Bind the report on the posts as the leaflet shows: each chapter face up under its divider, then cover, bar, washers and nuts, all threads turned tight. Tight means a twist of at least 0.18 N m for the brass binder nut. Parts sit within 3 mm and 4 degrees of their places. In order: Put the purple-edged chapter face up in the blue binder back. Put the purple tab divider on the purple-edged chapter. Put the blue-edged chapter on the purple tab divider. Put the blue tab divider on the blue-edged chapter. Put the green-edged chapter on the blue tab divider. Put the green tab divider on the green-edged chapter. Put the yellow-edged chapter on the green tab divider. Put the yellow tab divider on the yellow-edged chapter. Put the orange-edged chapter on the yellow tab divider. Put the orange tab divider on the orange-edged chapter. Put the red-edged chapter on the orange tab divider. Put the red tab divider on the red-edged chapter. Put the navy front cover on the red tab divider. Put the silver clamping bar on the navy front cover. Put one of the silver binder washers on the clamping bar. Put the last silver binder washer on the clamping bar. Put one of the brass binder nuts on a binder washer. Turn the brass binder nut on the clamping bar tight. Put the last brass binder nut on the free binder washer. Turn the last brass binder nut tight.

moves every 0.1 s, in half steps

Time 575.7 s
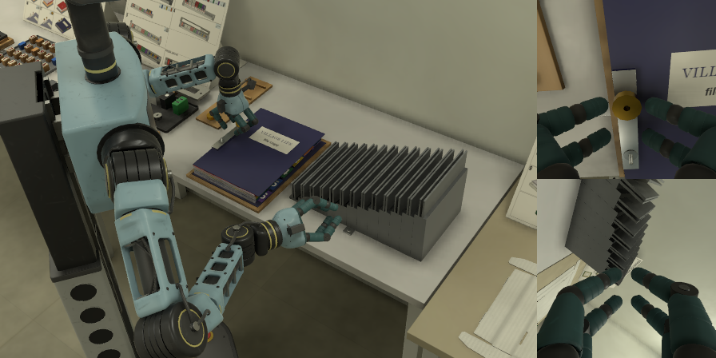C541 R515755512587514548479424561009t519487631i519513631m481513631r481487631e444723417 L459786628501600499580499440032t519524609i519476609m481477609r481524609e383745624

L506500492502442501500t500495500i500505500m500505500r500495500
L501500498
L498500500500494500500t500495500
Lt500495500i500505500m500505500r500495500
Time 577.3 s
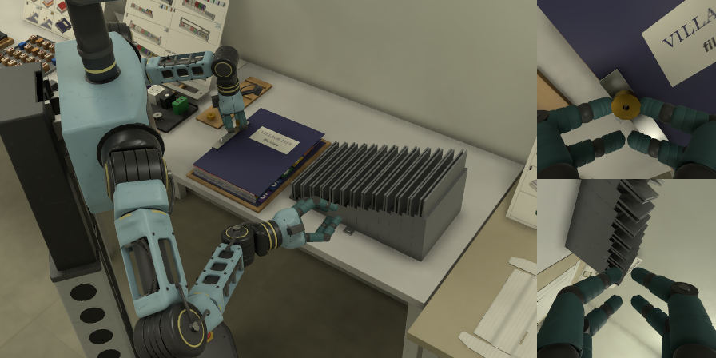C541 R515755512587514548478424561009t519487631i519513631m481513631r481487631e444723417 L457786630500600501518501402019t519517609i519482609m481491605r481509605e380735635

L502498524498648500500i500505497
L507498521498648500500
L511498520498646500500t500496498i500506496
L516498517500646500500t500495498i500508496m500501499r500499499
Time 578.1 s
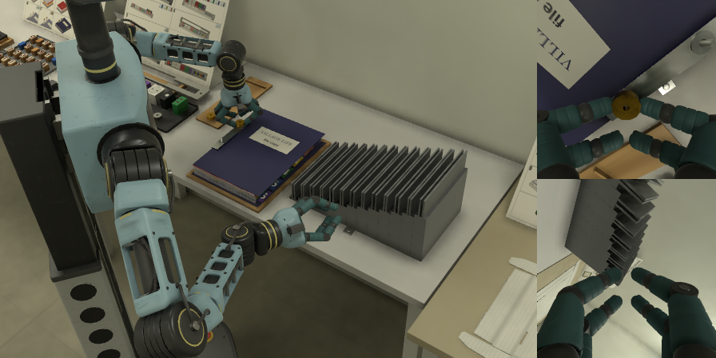C541 R515755512587514548479424561009t519487631i519513631m481513631r481487631e444723417 L461786636500600500400500491019t519517609i519482609m481490605r481511605e386720648

L521498493500648498500i500507496m500500501r500500501
L520498487500648500500
L517498484500646500500
L514498480500646500500
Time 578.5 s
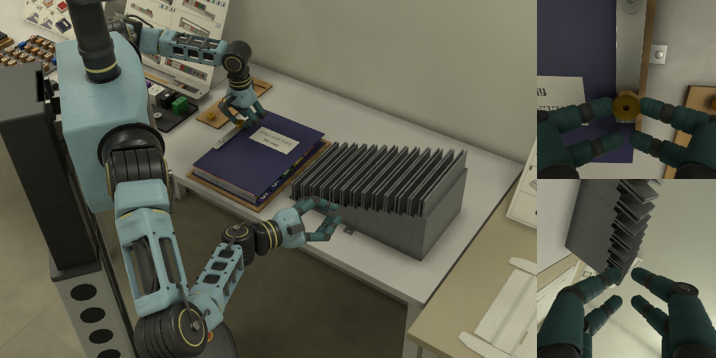C541 R515755512587514548479424561009t519487631i519513631m481513631r481487631e444723417 L465786635500600500426500567019t519517609i519482609m481489606r481511606e390718649

L511498477500646500500t500496498
L505498476500648500500
L500498475500648500500
L494500475500648500500
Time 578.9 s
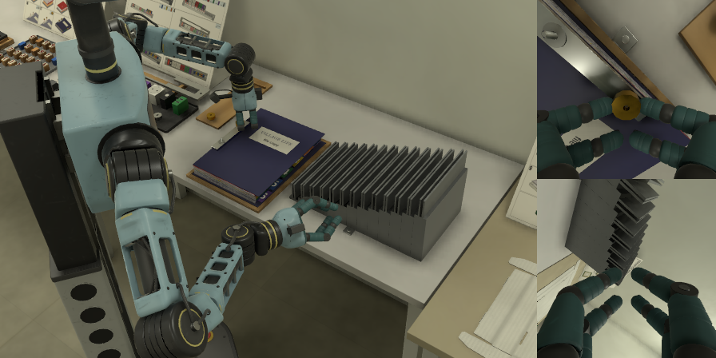C541 R515755512587514548479424561009t519487631i519513631m481513631r481487631e444723417 L466786632500600500500500600019t519517609i519482609m481490606r481511606e393717650

L490500476500648500500
L487498478500648500500
L481498482500648500500
L478498485500646500500
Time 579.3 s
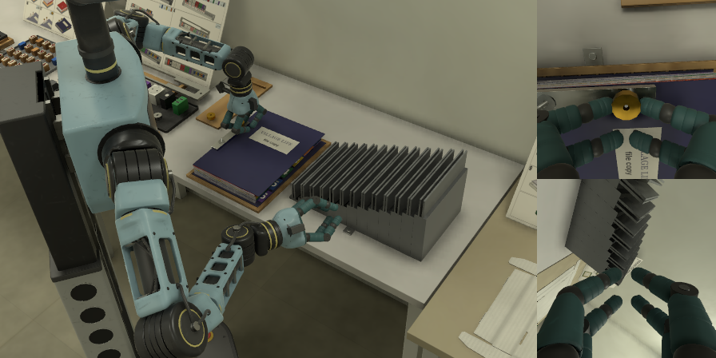C541 R515755512587514548479424561009t519487631i519513631m481513631r481487631e444723417 L465786628500600500574500567019t519517609i519482609m481490606r481511606e394714651

L477500489500644500500
L478500493500624500500
L483498496498598500500
L487498499498562500500m500499500r500501500
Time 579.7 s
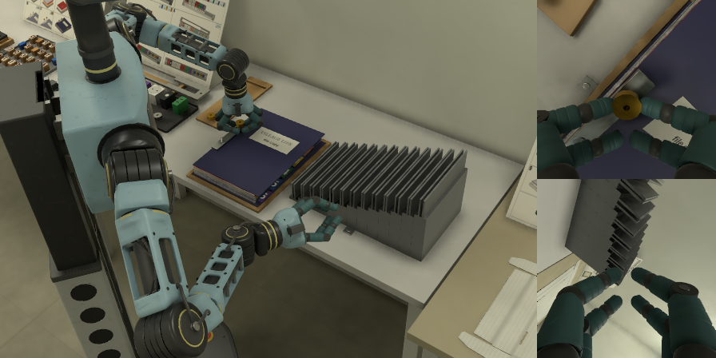C541 R515755512587514548478424561009t519487631i519513631m481513631r481487631e444723417 L461786627500600501600500501019t519518609i519482609m481490606r481511606e392711652

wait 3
Lm500501500r500499500
hold
Lt500497499i500504498
Lt500499500i500499500m500499500r500501500
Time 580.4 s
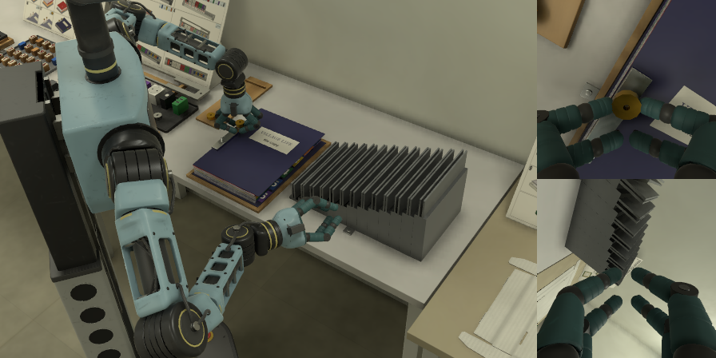C541 R515755512587514548479424561009t519487631i519513631m481513631r481487631e444723417 L461786627500600500599500488020t519518610i519482609m481489606r481511606e392710653

Lt500502500i500498500m500497500r500503500
Lt500504499i500496499m500495500r500505500
Lt500507500i500494500m500490501r500510501
Lt500507500m500490502r500510502
Lt500503500i500497500m500492502r500508502
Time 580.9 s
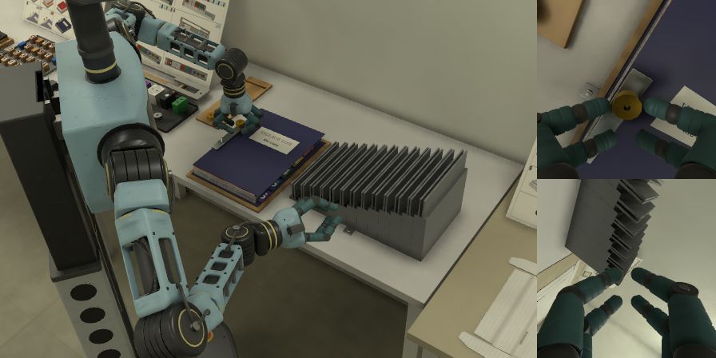C541 R515755512587514548478424561009t519487631i519513631m481513631r481487631e444723417 L461786627500600500599500488031t519524609i519476609m481481607r481519607e392710653

Lm500495502r500505502
L504500499500474500500
L510500500500430498500t500499500
L517498502500388500500
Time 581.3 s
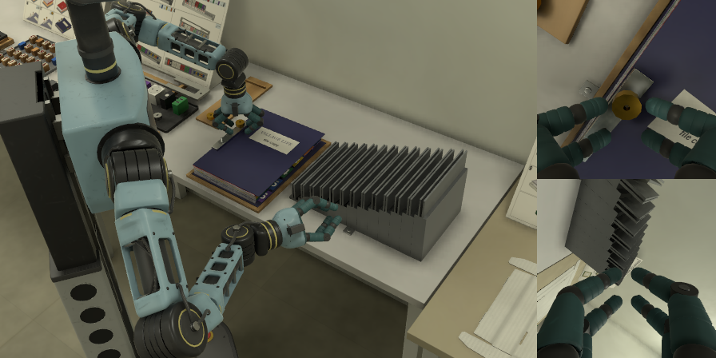C541 R515755512587514548478424561009t519487631i519513631m481513631r481487631e444723417 L461786627500600500600500501033t519525609i519475609m481477609r481523609e392710652

L520498508502362500500
L519498512500354500500
L516498515500350500500
L512500518500350500500
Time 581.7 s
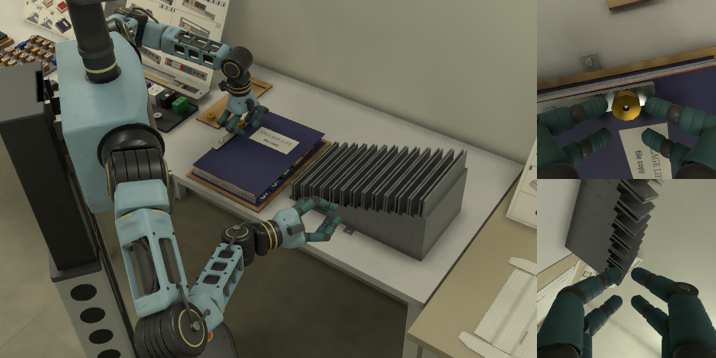C541 R515755512587514548479424561009t519487631i519513631m481513631r481487631e444723417 L465786628500600500570500572032t519524609i519475609m481477609r481523609e394714651

L509500520500350500500e497524488
L503500522500350500500
L499498523500350500500
L495498522502350500500
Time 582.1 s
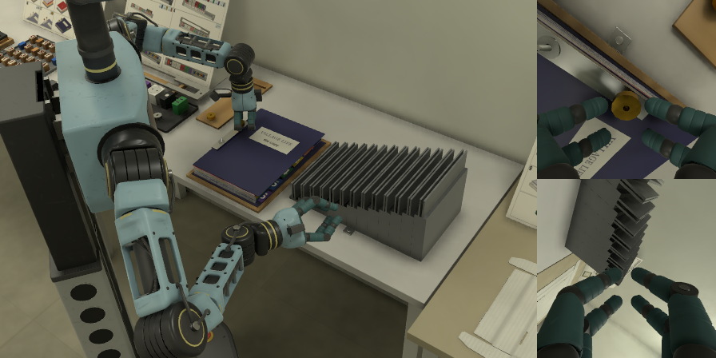C541 R515755512587514548478424561009t519487631i519513631m481513631r481487631e444723417 L466786632500600499493501600032t519524609i519475609m481477609r481524609e393717650

L490498521502350500500
L484500518500350500500
L481500515500350500500
L478500511500350500500
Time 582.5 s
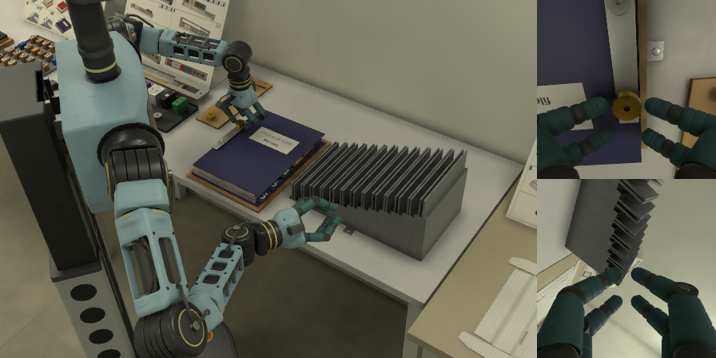C541 R515755512587514548478424561009t519487631i519513631m481513631r481487631e444723417 L464786635500600500420500560032t519524609i519475609m481477609r481524609e390718649

L477498507500350500500
L474498502500350500500
L474498496500350500500e472518486
L475500491500350500500
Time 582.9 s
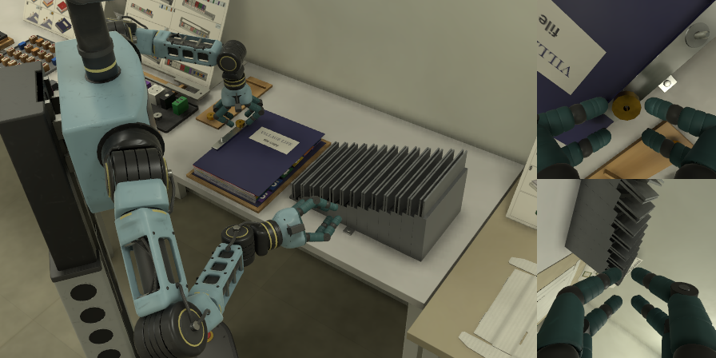C541 R515755512587514548478424561009t519487631i519513631m481513631r481487631e444723417 L460786636500600500402500480032t519524609i519475609m481477609r481524609e386719648

L478500487500350500500
L480500484500350500500
L483500481500350500500
L489500478500350500500
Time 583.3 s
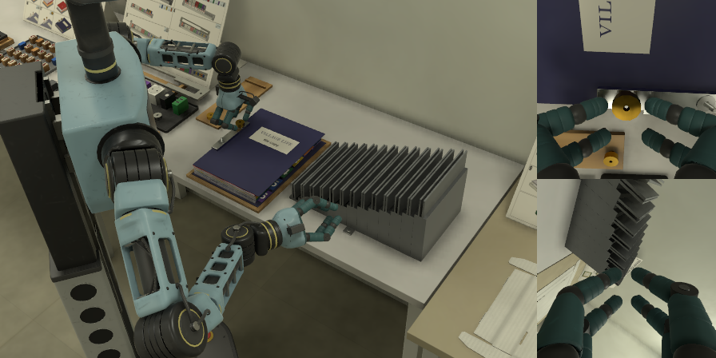C541 R515755512587514548478424561009t519487631i519513631m481513631r481487631e444723417 L457786634501600500450500413032t519524609i519475609m481477609r481524609e381725643

L494500475500350500500
L498500474500350500500
L504498474500350500500
L507500478500350502500
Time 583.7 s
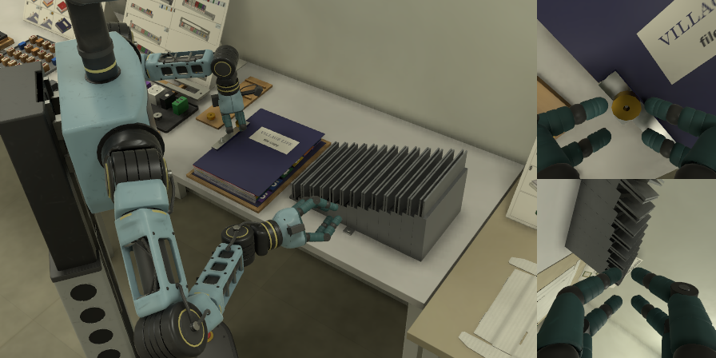C541 R515755512587514548479424561009t519487631i519513631m481513631r481487631e444723417 L457786630501600500532500405032t519524609i519475609m481477609r481524609e380735634

L512498481500350502500
L513500485500376500500
L508500490500422500500
Lt500495500i500505500m500505500r500495500
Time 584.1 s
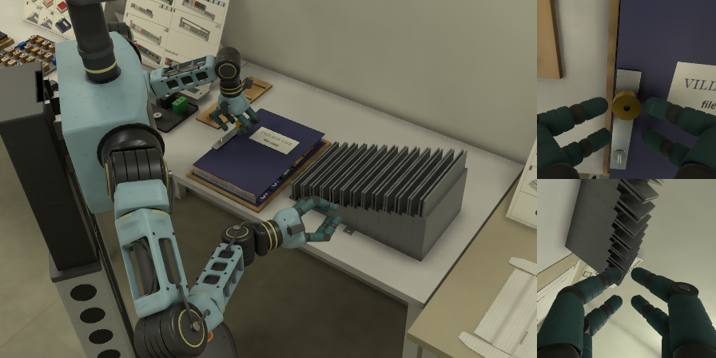C541 R515755512587514548479424561009t519487631i519513631m481513631r481487631e444723417 L459786627500600500587499450032t519524609i519475609m481477609r481524609e384745624

hold
L498498500502498500500t500495500
Lt500495500i500505500m500505500r500495500
Lt500500499i500505501m500505501r500495501
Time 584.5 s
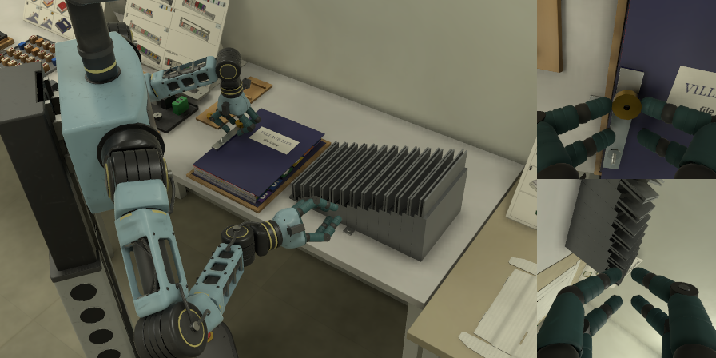C541 R515755512587514548479424561009t519487631i519513631m481513631r481487631e444723417 L459786627500600500589500454022t519519610i519480609m481482609r481518609e384745623

L498500499500500500500t500501499i500499500
Lm500505500r500495500
Li500499499m500505500r500495500
Lt500497498i500506497m500504497r500496497
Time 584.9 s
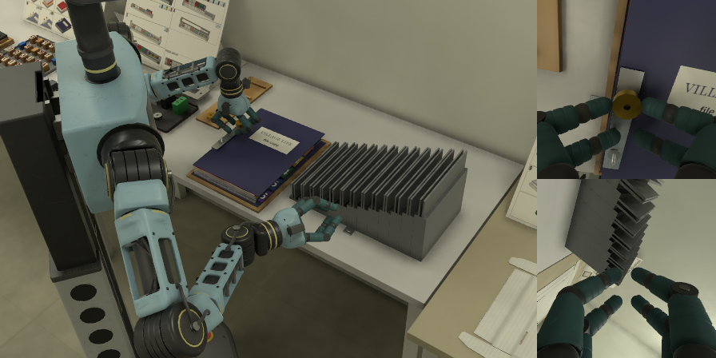C541 R515755512587514548479424561009t519487631i519513631m481513631r481487631e444723417 L459786627500600500589500454024t519520609i519480609m481487609r481513609e384745623

Lt500491495i500515492m500510492r500490492
L498498500t500487491i500521485m500515486r500485486
Lt500487491i500521484m500514487r500485487
L497498503500524500500t500486491i500521484m500511492r500489492
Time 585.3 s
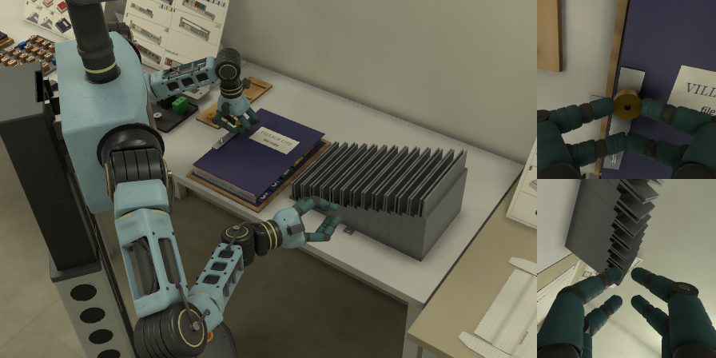C541 R515755512587514548478424561009t519487631i519513631m481513631r481487631e444723417 L459786627500600500589500454018t519518607i519483608m481495603r481505603e384745623

L491498506500568500500m500510493
L486498511500608500500e481450560
L485498516500632500500
L488498519500642500500
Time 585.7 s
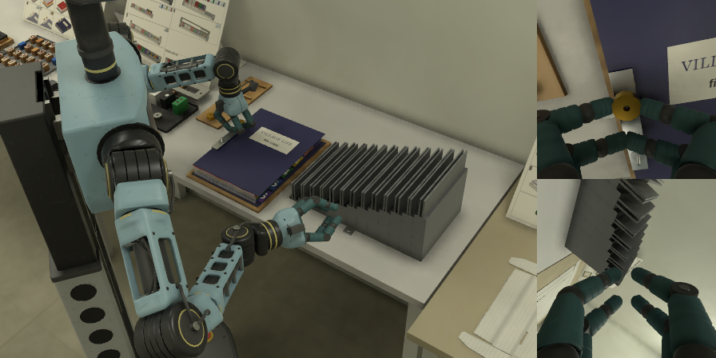C541 R515755512587514548478424561009t519487631i519513631m481513631r481487631e444723417 L458786629500600500558500418017t519517607i519483609m481495604r481505604e382739630

L493498522500644500500
L497498521500646498500
L501498522500644500500
L505498521500644500500
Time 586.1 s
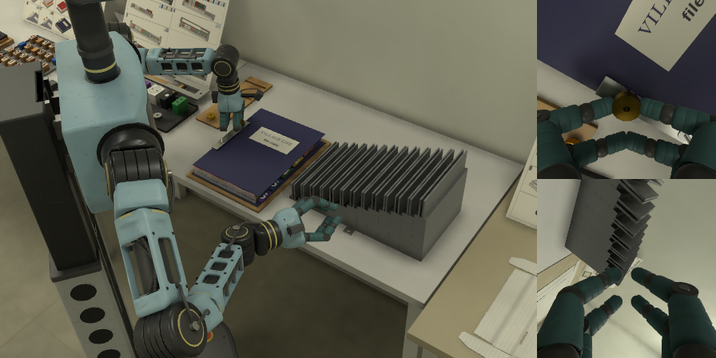C541 R515755512587514548478424561009t519487631i519513631m481513631r481487631e444723417 L457787632500600501480501402017t519517607i519483609m481495604r481505604e381729640

L509496520500644500500
L514498517498646500500
L517498512498646500500
L521498510500646500500
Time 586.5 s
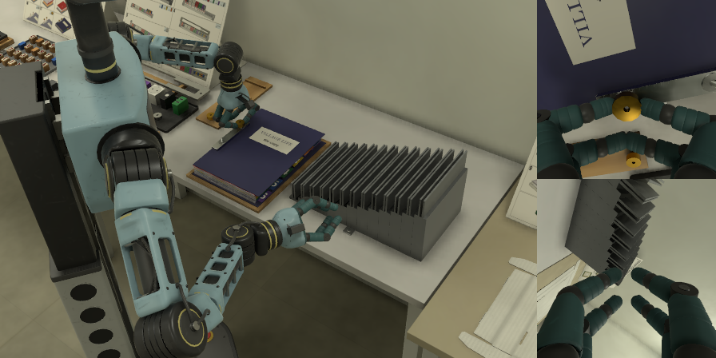C541 R515755512587514548479424561009t519487631i519513631m481513631r481487631e444723417 L459787635500600500415500448017t519517607i519483609m481495604r481505604e384721646

L520498506500644500500
L520498499500644500500
L521498495500644500500
L520498491500646500500
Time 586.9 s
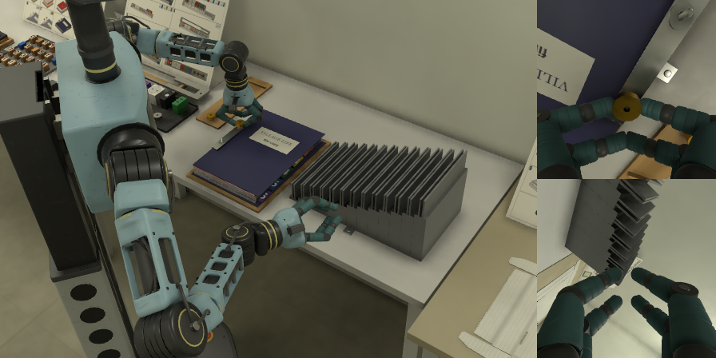C541 R515755512587514548479424561009t519487631i519513631m481513631r481487631e444723417 L463787636500600500403500526017t519517607i519484609m481495604r481505604e388718649

L517498486500646500500
L515498484500634500500
L511498485500612500500
L505498488500578500500
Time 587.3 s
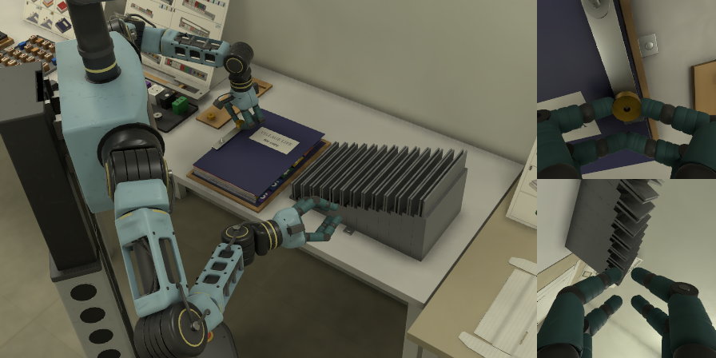C541 R515755512587514548479424561009t519487631i519513631m481513631r481487631e444723417 L465787634500600500448500585017t519517607i519484609m481495604r481505604e392718649

L503498493500544500500
hold
hold
L500498498500502500500
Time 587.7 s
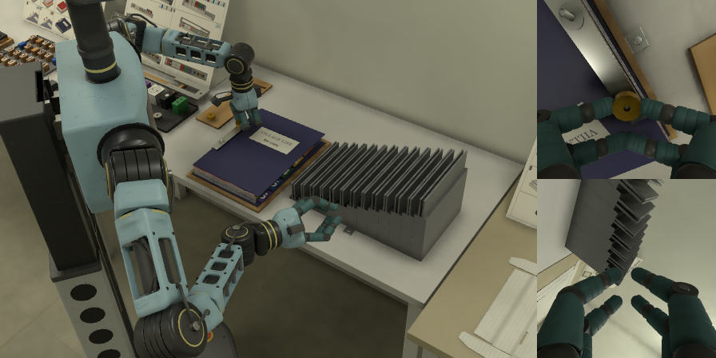C541 R515755512587514548478424561009t519487631i519513631m481513631r481487631e444723417 L466787633500600500465500594017t519517607i519483609m481495604r481505604e392717649

hold
L500498498500508500500
L500498492500546500500
L501498485500584500500t500488492i500520482
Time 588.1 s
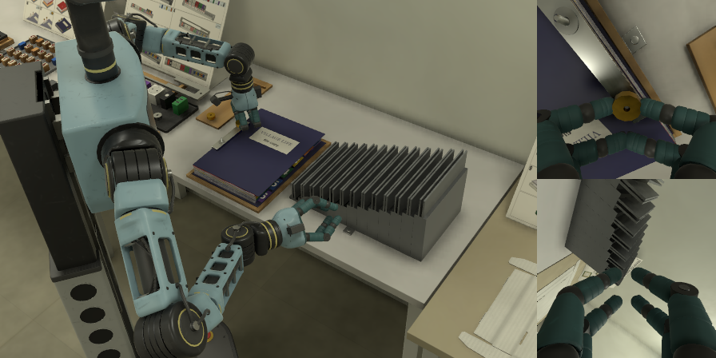C541 R515755512587514548478424561009t519487631i519513631m481513631r481487631e444723417 L466787632500600500477500597017t519517607i519483609m481495604r481505604e392717650

L501498485500580500500
L500498490500552500500
hold
hold
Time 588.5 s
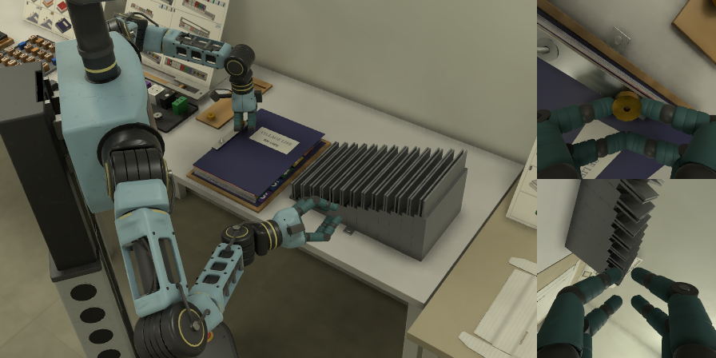C541 R515755512587514548478424561009t519487631i519513631m481513631r481487631e444723417 L466787631500600500507500600017t519517608i519484608m481495604r481505604e393717650

hold
hold
L496498493500546500500
L495498487500586500500
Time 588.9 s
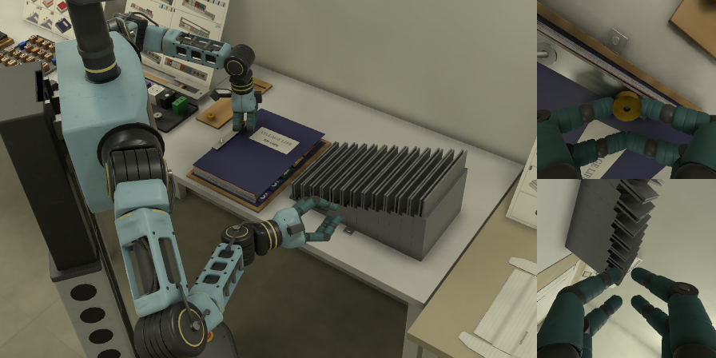C541 R515755512587514548478424561009t519487631i519513631m481513631r481487631e444723417 L466787631500600500518500598017t519517607i519484608m481495604r481505604e393717650

L495498487502584500500
L496498491502552500500
hold
L500498498500506500500
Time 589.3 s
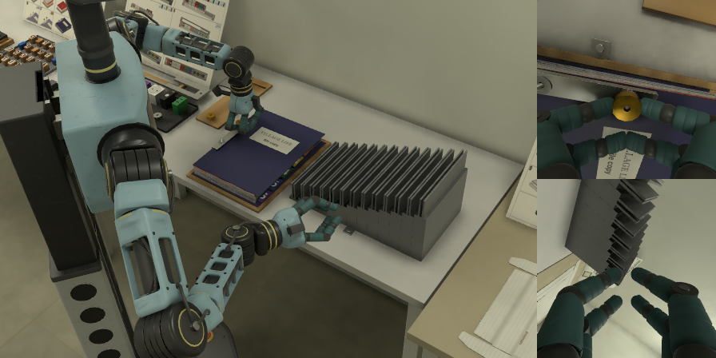C541 R515755512587514548478424561009t519487631i519513631m481513631r481487631e444723417 L466787629500600500546499589017t519517608i519484608m481495604r481505604e394715650

hold
hold
hold
L494498493500548500500
L489498488500586500500
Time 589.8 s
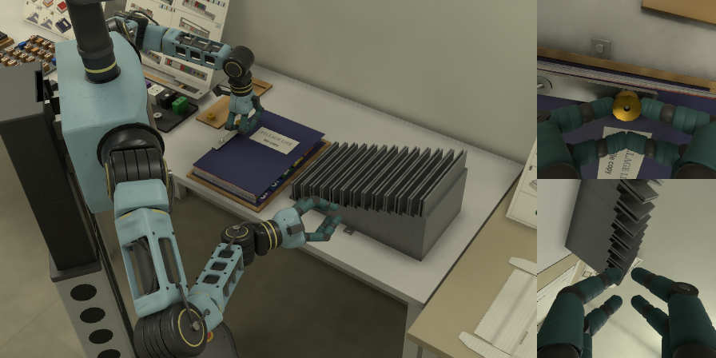C541 R515755512587514548478424561009t519487631i519513631m481513631r481487631e444723417 L466787629501600500550500586017t519517608i519484608m481495604r481505604e394715650

L489498488500584500500
L492498494500552500500
L497498497
L498498499
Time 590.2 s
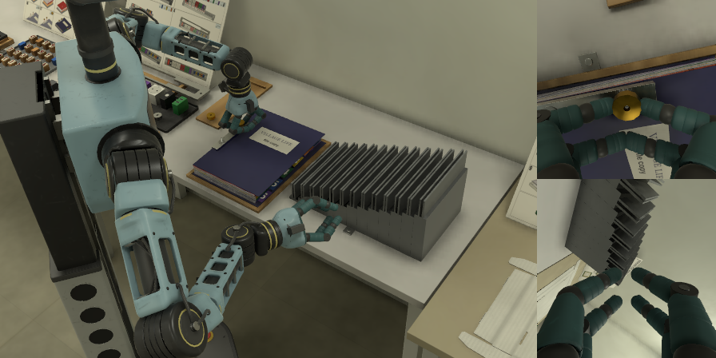C541 R515755512587514548479424561009t519487631i519513631m481513631r481487631e444723417 L464787628501600500578500563017t519517608i519484608m481495604r481505604e393714651

hold
hold
L495498497500530500500
L490498494500556500500
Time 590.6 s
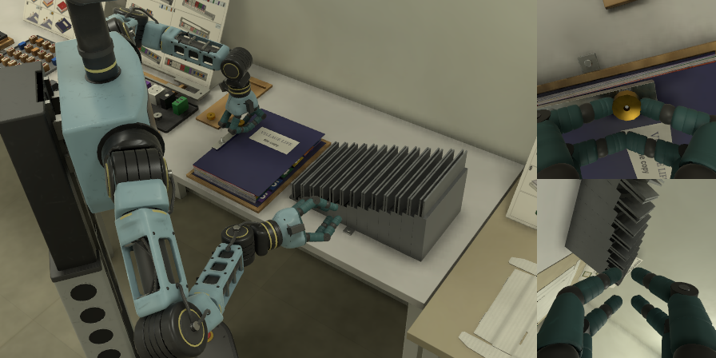C541 R515755512587514548479424561009t519487631i519513631m481513631r481487631e444723417 L464787627500600500582500557017t519517608i519483608m481495604r481505604e393714651

L490498494500554500500
L493498497500536500500
hold
hold
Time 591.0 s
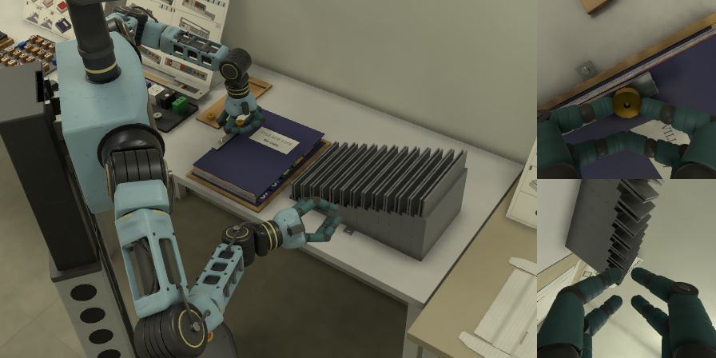C541 R515755511587514548479424561009t519487631i519513631m481513631r481487631e444723417 L464786626500600500592500539017t519517608i519484608m481495604r481505604e393713652

L497498505502502500500
L497498505
hold
hold
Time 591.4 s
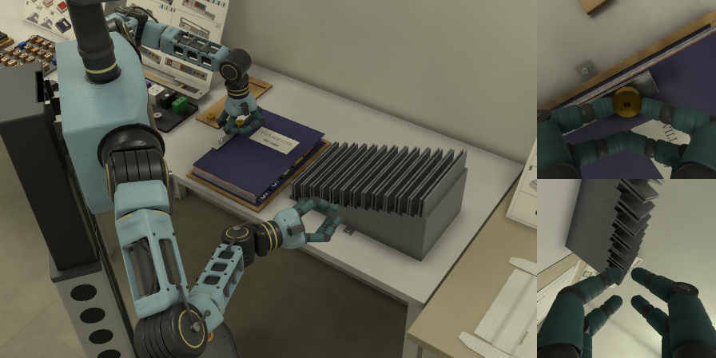C541 R515755511587514548479424561009t519487631i519513631m481513631r481487631e444723417 L464787626500600500592499539016t519517608i519484608m481495604r481505604e393713651

L495498505500512500500
L493498504500524500500
L493498504500524500500
hold
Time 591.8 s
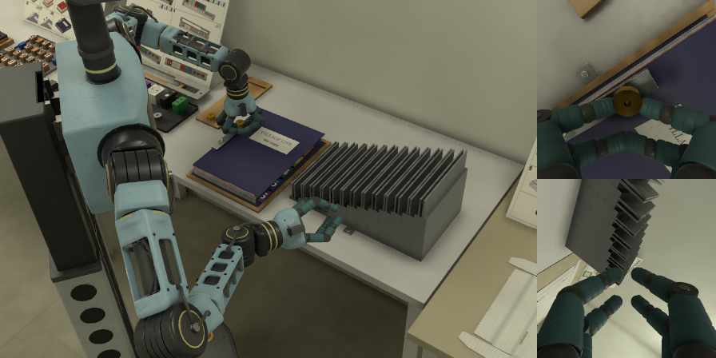C541 R515755511587514548479424561009t519487631i519513631m481513631r481487631e444723417 L463787626500600500596500529016t519517608i519484608m481495604r481505604e393712652

hold
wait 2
Lt500494496i500511492m500505496r500495496
Lt500500501i500499500m500501500r500501500
Lt500502500i500498500m500498500r500502500
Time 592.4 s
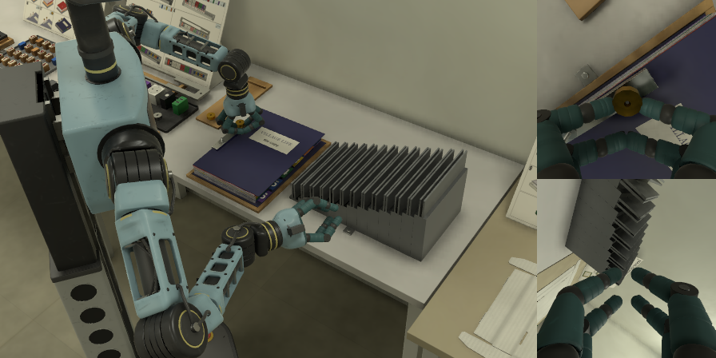C541 R515755511587514548479424561009t519487631i519513631m481513631r481487631e444723417 L463786626500600500596500528019t519518609i519483609m481494605r481506605e393712652

Lt500504500i500496500m500496500r500504500
Lt500508502i500492501m500485502r500514502
Lt500509503i500491501m500484504r500516504
Lt500506502i500493501m500486504r500514504
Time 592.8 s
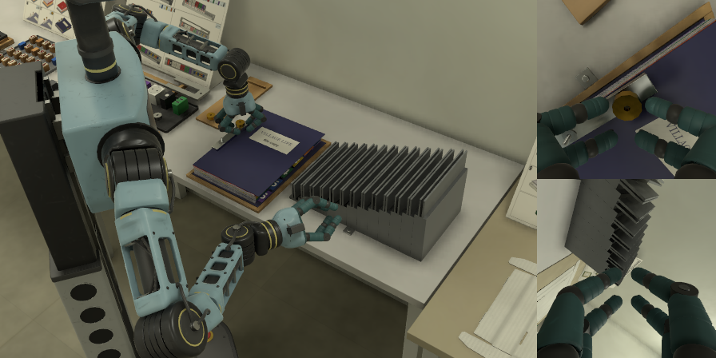C541 R515755512587514548478424561009t519487631i519513631m481513631r481487631e444723417 L463786627500600500596500528035t519526611i519475610m481481607r481519607e393712652

Lt500501500i500498500m500492503
Lt500499499m500495502r500505502
hold
hold
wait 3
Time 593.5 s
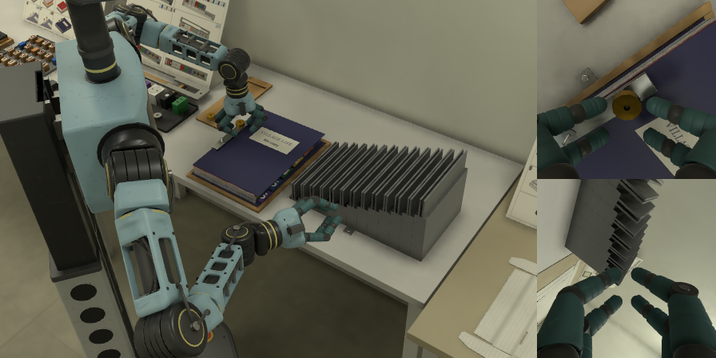C541 R515755512587514548479424561009t519487631i519513631m481513631r481487631e444723417 L463786627500600500596500528035t519526610i519475610m481475610r481525610e393712652

L500486498
L500466498
L497454505500488500500
L491458514500468500500
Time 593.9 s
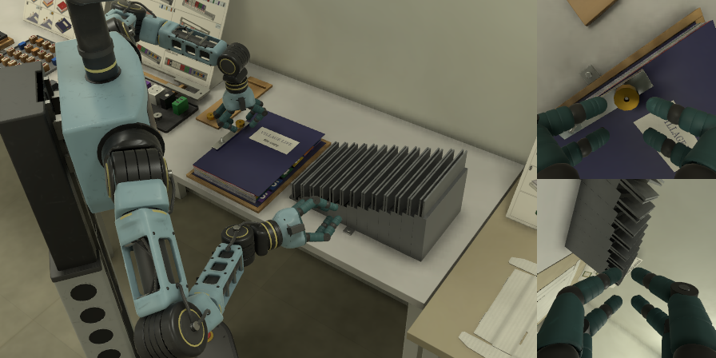C541 R515755512587514548478424561009t519487631i519513631m481513631r481487631e444723417 L463782627500600500595499531035t519526610i519475610m481475610r481525610e393710653

L483472525500440500500
L477488534498414500500
L473496543500396500500
L470500548500386500500
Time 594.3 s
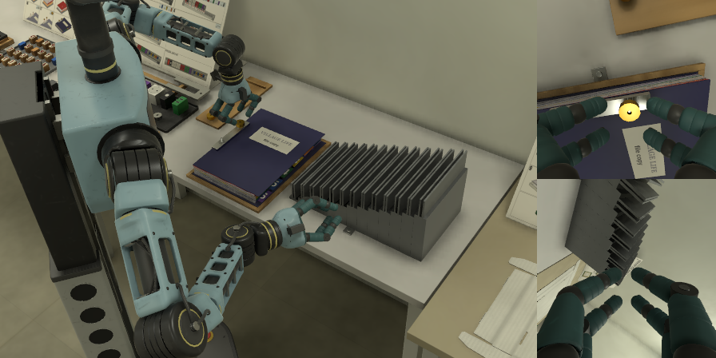C541 R515755512587514548478424561009t519487631i519513631m481513631r481487631e444723417 L459779633500600500571500571035t519526610i519475610m481475610r481525610e389703654

L471500550500380500500
L469500551500378500500
L469502551500376500500
L469502551500376500500
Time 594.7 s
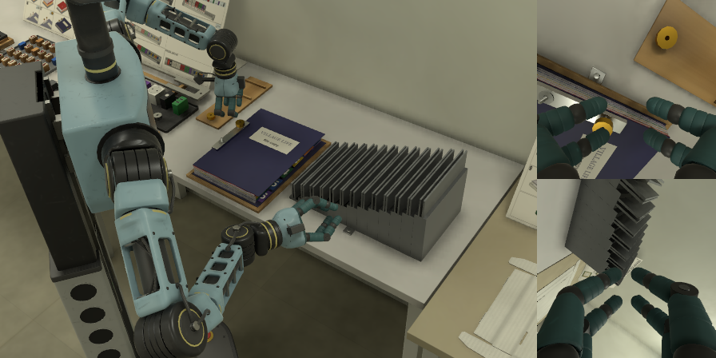C541 R515755512587514548478424561009t519487631i519513631m481513631r481487631e444723417 L455780641500600500509500600035t519526610i519475610m481475610r481525610e386694655

L471502550500378500500
L471500550500380500500
L470504548500390500500
L468512547500406500500
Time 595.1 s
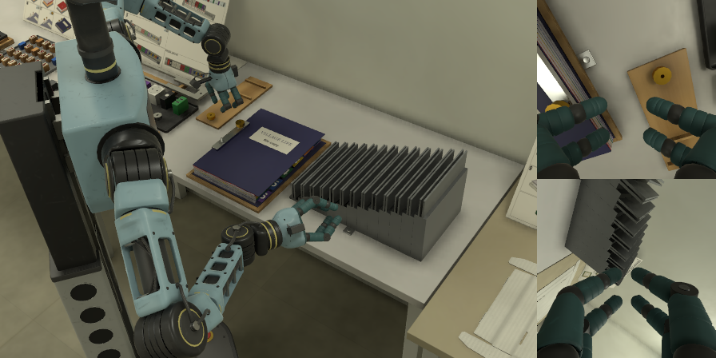C541 R515755512587514548478424561009t519487631i519513631m481513631r481487631e444723417 L450781649500600500446500584035t519526610i519475610m481475610r481525610e385686655

L465526545500428500500
L463540544500450500500
L460548540500468500500
L462550538500480500500
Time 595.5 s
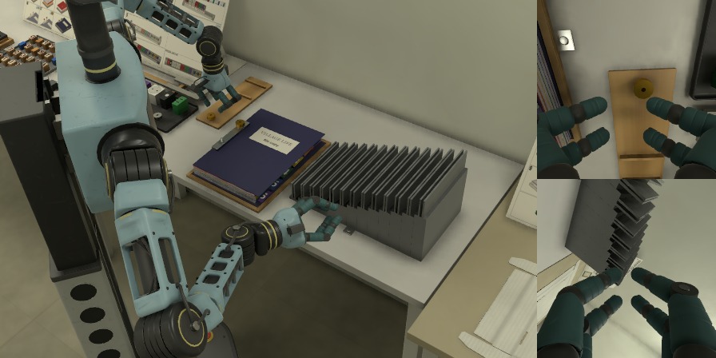C541 R515755512587514548478424561009t519487631i519513631m481513631r481487631e444723417 L444787657500600500424500565035t519526610i519475610m481475610r481525610e385684655

L470540528500488500500
L481524517
hold
hold
